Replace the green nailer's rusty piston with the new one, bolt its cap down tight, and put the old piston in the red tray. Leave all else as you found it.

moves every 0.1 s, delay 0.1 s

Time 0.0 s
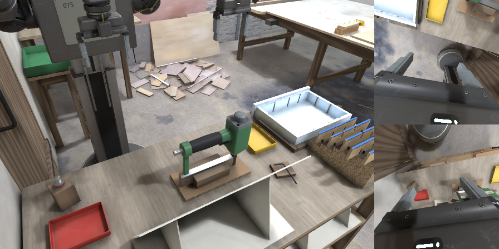C537 R440579434500600500587500549110e377496428 L538576480500600500413500451110e522492541

hold
B500500502
B500500506
B500500513
B500500521
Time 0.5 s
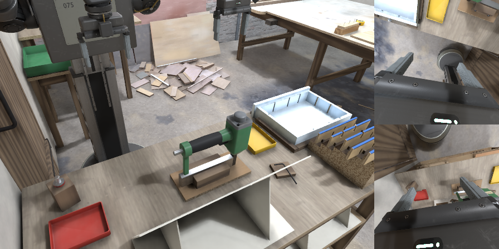C537 R441579434500600500586500551110e379496427 L538575482500600500414500449110e522492543

B500500528
L501500502 B500500533
R501500501 B500500539
B500500545
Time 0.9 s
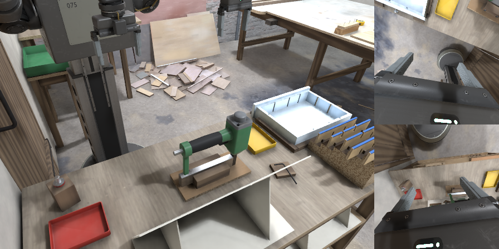C537 R451579440500600500581500559110e390496427 L543576497500600500419500441110e520492556

B500500551
L500500501 B500500556
B500500561
R500499501 B500500566
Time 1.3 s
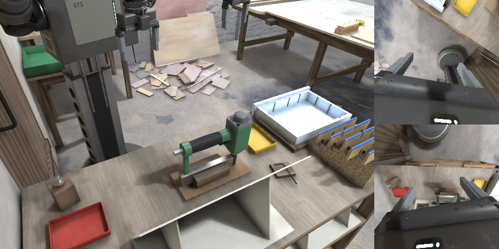C537 R466579451500600500570500571110e408496428 L548576523500600500430500429110e515492578

B500500570
B500500573
R500500501 L499499501 B500500576
B500500579
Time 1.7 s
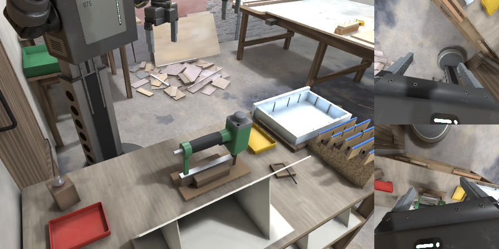C537 R483579470500600500553500585110e431496435 L547576558500600500447500415110e504492604

L499500501 B500500582
B500500584
B500500585
B500500585
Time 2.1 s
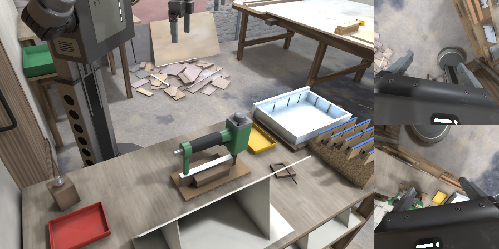C537 R497579496500600500530500595110e455496449 L536576596500600500470500405110e483492630

B500500585
B500500587
B500500586
B500500583
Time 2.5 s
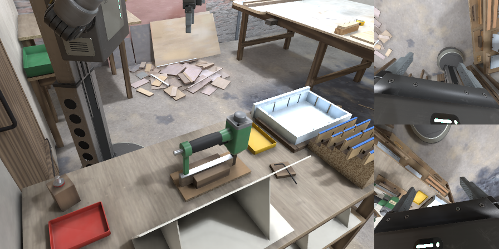C537 R504579524500600500505500600110e475496468 L516576632500600500495500400110e456492651

B500500581
B500500579
B500500576
B500500572
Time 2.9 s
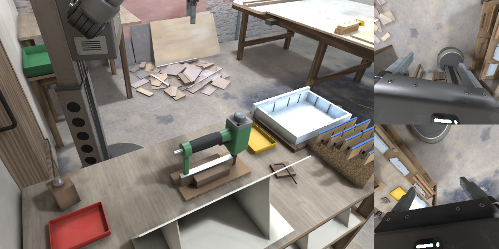C537 R503579552500600500481500598110e489496490 L490576659500600500519500402110e427492663

B500500568
B500500565
B500500560
L501499499 B500500555
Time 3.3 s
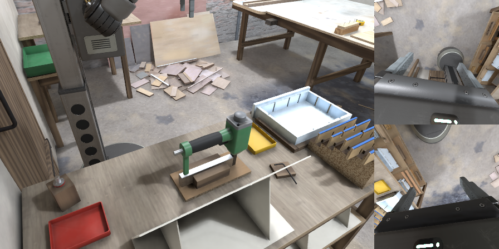C537 R498579573500600500463500593110e496496510 L465576676500600500537500407110e402492668

B500500550
B500500544
R501500498 B500500538
B500500531
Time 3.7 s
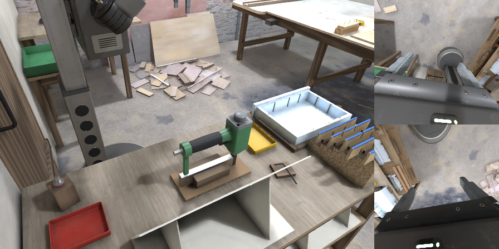C537 R492579587500600500450500587110e499496525 L445576685500600500550500413110e384492669

L501500499 B500500525
B500500518
L502500499 B500500511
hold
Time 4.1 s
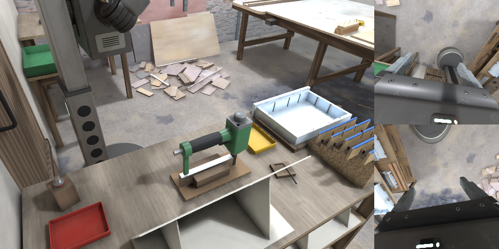C537 R489579593500600500445500584110e499496531 L437576688500600500555500416110e377492668

B502500497
B507500489
R501500499 B514500479
B519500470
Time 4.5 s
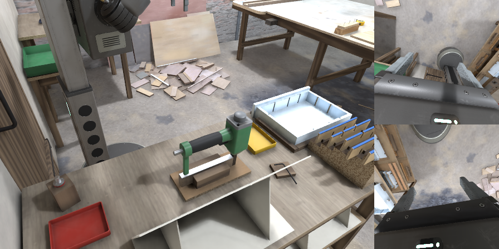C537 R492578591500600500448500585110e502496530 L443575688500600500552500415110e383492670

L504501500 B524499461
R503501499 B530499453
L502499498 B535498447
B539498441
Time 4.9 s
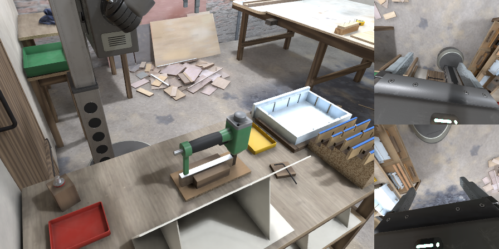C537 R510578583500600500460500592110e511496520 L474575685500600500540500408110e412492676

B542498436
B546497430
R501500499 L502500499 B549497423
B551496422
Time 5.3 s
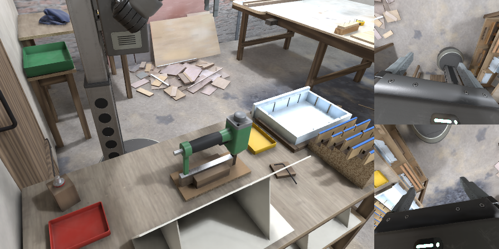C537 R534578566500600500480500598110e522496505 L520576674500600500520500402110e458492677

B553496420
B555496417
B554496419
B554496418
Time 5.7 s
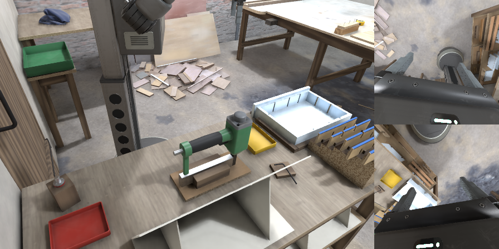C537 R559579540500600500504500600110e531496484 L571576648500600500496500400110e511492666

B554496418
B551496422
B549496424
B547496430
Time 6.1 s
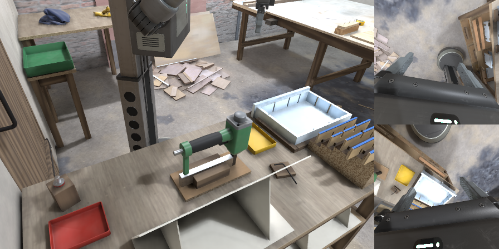C537 R575579510500600500528500596110e534496462 L613576611500600500472500404110e558492644

B544497435
L498499501 B540497441
B536497446
B531498454
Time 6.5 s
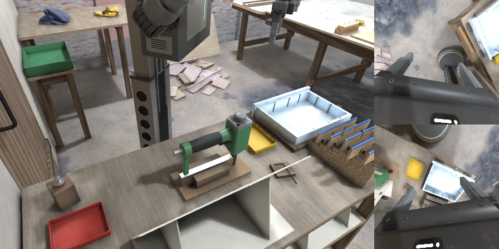C537 R582579484500600500545500589110e533496444 L638576576500600500455500411110e590492619

R498499501 L498499501 B526498463
L498499502 B520499470
B514499479
L498499503 B509499486
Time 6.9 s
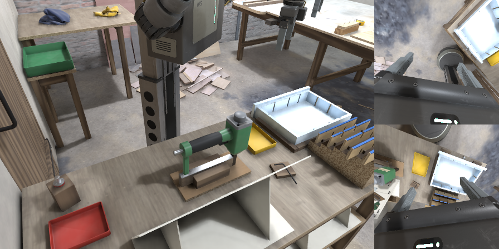C537 R584579470500600500553500585110e532496436 L648576557500600500447500415110e605492604

R499499503 L498499503
hold
hold
hold
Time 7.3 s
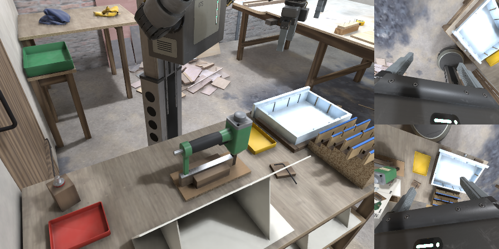C537 R584578470500600500554500584110e532496435 L649575557500600500446500416110e606492603

hold
hold
hold
hold
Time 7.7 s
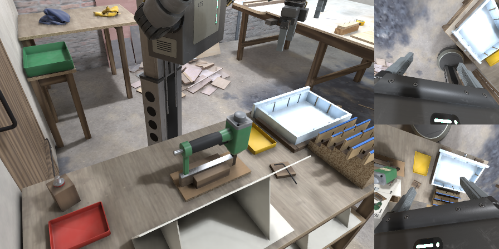C537 R584579469500600500554500584110e532496435 L649576556500600500446500416110e606492603

B500500500
hold
L501499502
L502497505499501499500
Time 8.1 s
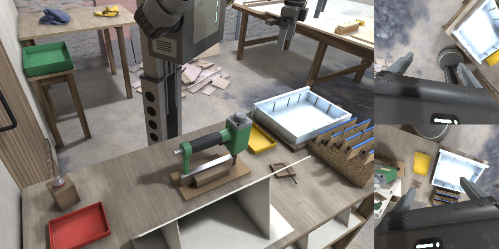C537 R584579470500600500554500584110e532496435 L649575556500600500446500416110e606492603

L503494508498503498500
L504492512497504498500
L506490516497504497500
L507489520496505496500
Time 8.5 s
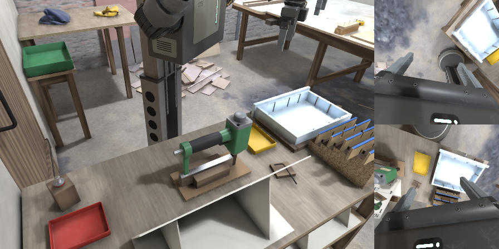C537 R584579470500600500554500584110e532496435 L651572561503600496442499418110e604492608

L507488522496507496500
L507487525495508495500
L508487528495509494500
L507488531494510494500
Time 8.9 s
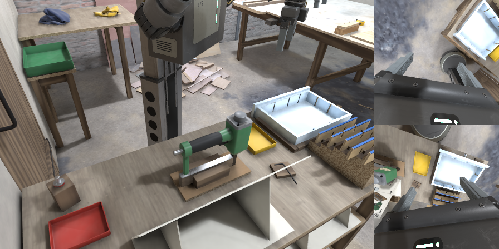C537 R584579469500600500554500584110e532496435 L654567570509599489433498425110e599493620

L506489532494511493500
L505491532494512493500
L504494533493514492500
L504497532493515491500
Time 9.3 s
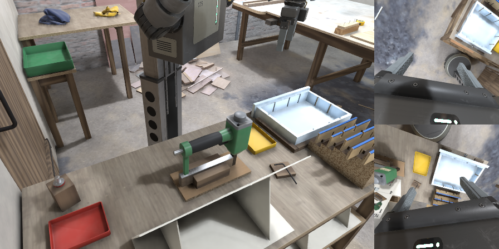C537 R584579470500600500554500584110e532496435 L656564584516596477421498438110e593499635

L503500530493517490500
L503504526493518489500e488533537
L503508522493520488500e491539536
L503511517494521487500e493542532
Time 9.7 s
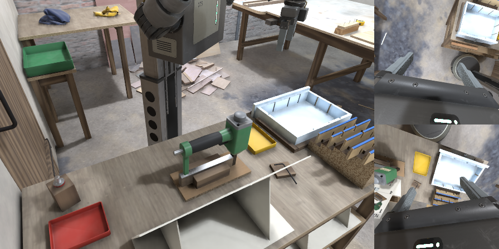C537 R584579470500600500554500584110e532496435 L658565595522590462408506460110e587512651

L503513511494523486500e496544528
L503515503494525484500e500546522
L505516494494527483500e504548518
L506516486494528481500e510549511
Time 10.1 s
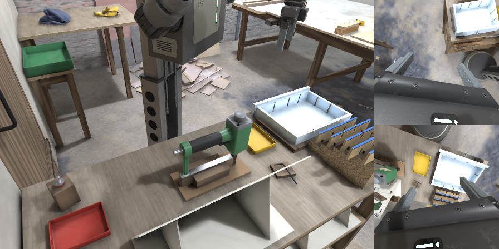C537 R584579470500600500554500584110e532496435 L659571597525580446403525492110e587531661

L506514478495529479500e513548506
L506513470496530477500e519546498
L506512461496531476500e525545492
L506514454497532476500
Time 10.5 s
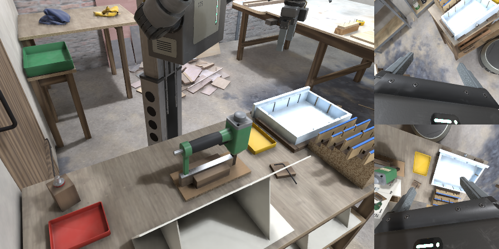C537 R584578470500600500554500584110e532496435 L662576585522569431420553528110e594550661

L504519447498533476500e532537478
Re501500499 L501523440500534475500e535529472
L498522434501535474500e536521467
L494519430502536473500e538514461
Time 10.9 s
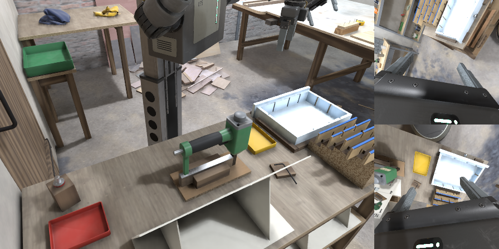C537 R584579470500600500554500584110e532496435 L662585562509563422464574556110e609563650

L490513430503537472500e536505457
L487508432503537471500e535497455
L485505435504537470500e532489453
L484503439504537469500e529483453
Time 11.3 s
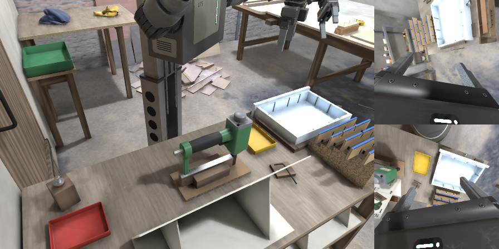C537 R584579470500600500554500584110e532496435 L658589534494566425527574562110e623562631

L483501445505536469500e524476454
L483501451507536469500e520469453
L485502458508535469500e515465455
L487503466509534470500e511466456
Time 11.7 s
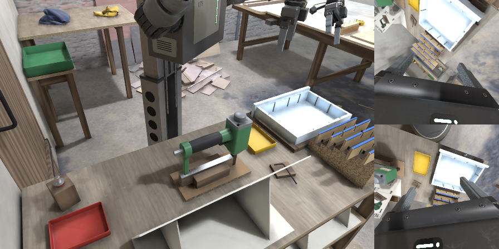C537 R584579470500600500554500584110e532496435 L651590514489576436580545539110e632551612

L491502473509532472500e506464460
L495501480510530474500e501460464
L499499486511528475500e497459467
L502496491512526476500e495462468
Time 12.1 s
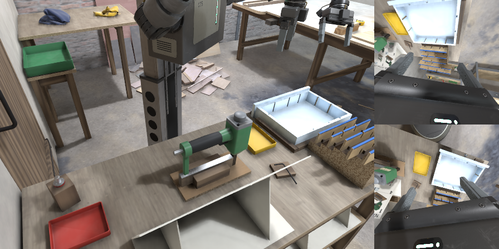C537 R584579470500600500554500584110e532496435 L649591505495587451600507502110e633535597

L505495495512524478500e492463472
L507493498512522480500e490465476
L509492501511520481500e488466479
L511490503511518482500e487469481
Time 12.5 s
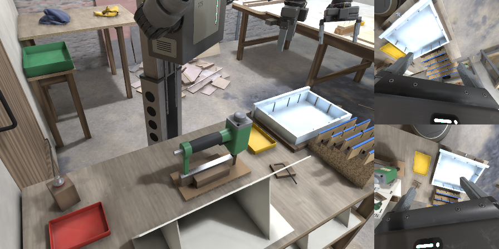C537 R584579469500600500554500584110e532496435 L652588504509594466593480469110e629521587

L511489505511515485500e487473484
L511488506510513487500e488476486
L510489506509511488500e488478489
L509490506508509490500e489482491
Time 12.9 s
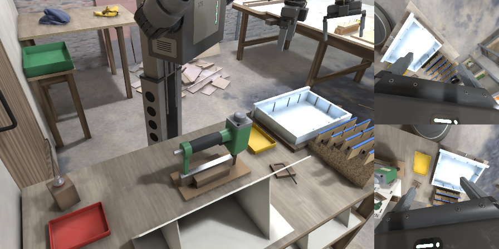C537 R584579469500600500554500584110e532496435 L656584506521595476580469449110e624511581

L508491506507507492500e491486492
L506493504505506494500e493489494
L504495503504504496500
L502497502502502498500
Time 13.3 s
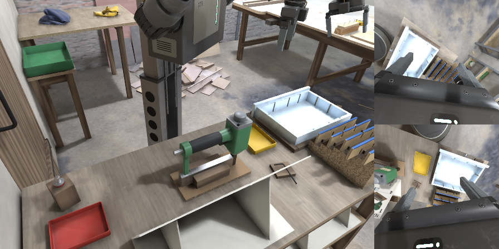C537 R584579470500600500554500584110e532496435 L659581508528594481572466439110e621506579

hold
L500500500
hold
hold
R500502497500504500460 L499500500500500500460
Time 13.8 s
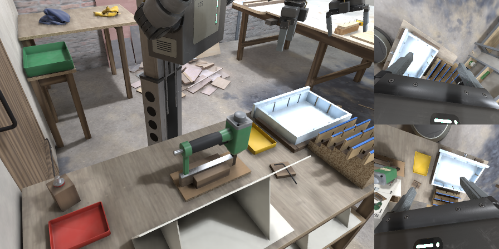C537 R584579470500600500554500584110e532496435 L659581508529594481572466439110e621506579

R500505494500509500460 L499500500500500500460
R500509489500516500460 L500500500500500500460
R501513485500523500462 L500499500500500500460
R502518480500531500500 L500500499500500500460
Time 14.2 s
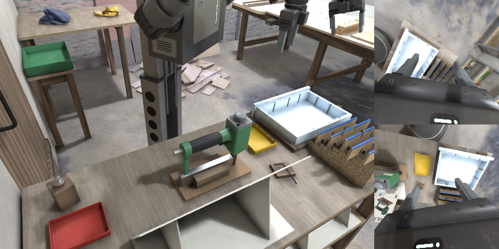C537 R584582466500600500571500571073e532499431 L659581508529594481572466439070e621506579

R502520478500536500500e501512485 L499500499500500500460
R502522476500538500500e499509487 L495501496500502500470
R502523476500538500500 L488501492499504500500
R501523476500539500500 L476501485498508500500
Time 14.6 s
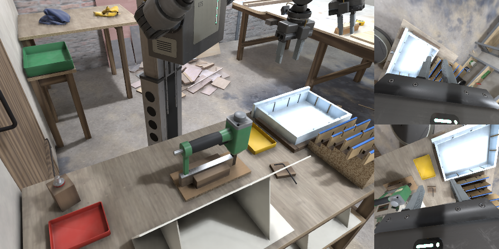C537 R585591456499600500596500527064e533505425 L657581506528594480570466437026e620506578

R500521475500539500500 L465502478498511501500
R500521475499538500500 L454504470497514501500
R500522475499538499500 L447505465496517501500
R500523475500539499500 L444505462495518501500e497498484
